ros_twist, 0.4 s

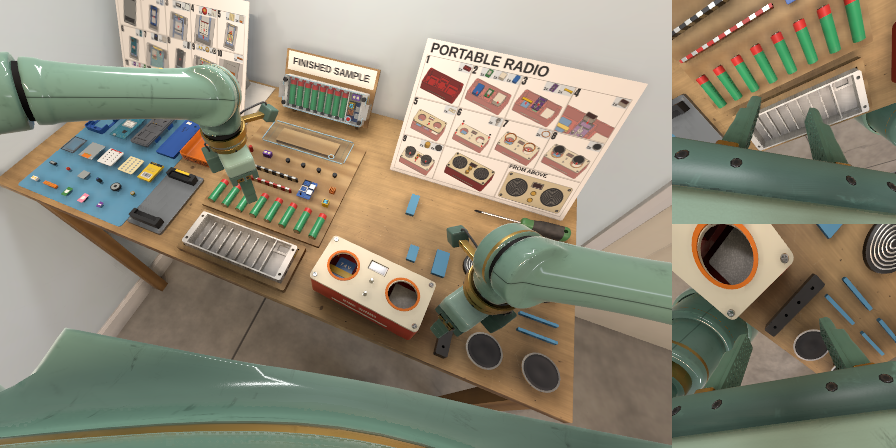R 291 -161 107, 1 0 -100, 67 -74 1, 76. L 468 256 140, 1 0 -100, -79 -62 -1, 50. Base. Camera 109 12 638, 52 9 -85, 17 -99 0

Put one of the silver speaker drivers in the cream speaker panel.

right_twist: {linear: {x: -0.065, y: -0.155, z: -0.047}, angular: {x: 0.00, y: -0.02, z: -0.45}}
right_gripper: {position: 0.076}
left_twist: {linear: {x: 0.000, y: 0.000, z: 0.000}, angular: {x: 0.00, y: 0.00, z: 0.00}}
left_gripper: {position: 0.051}
cmd_vel: {linear: {x: 0.000, y: 0.000}, angular: {z: 0.000}}
